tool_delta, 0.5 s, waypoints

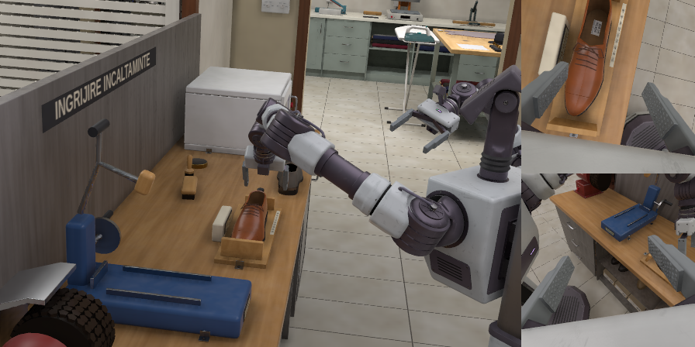R 432 482 1783, -73 38 -58, -68 -30 66, 104. L 58 683 1910, 7 84 54, 99 0 -14, 104. Camera 888, 2 32 95, 100 -6 0

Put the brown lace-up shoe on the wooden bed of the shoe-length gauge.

done
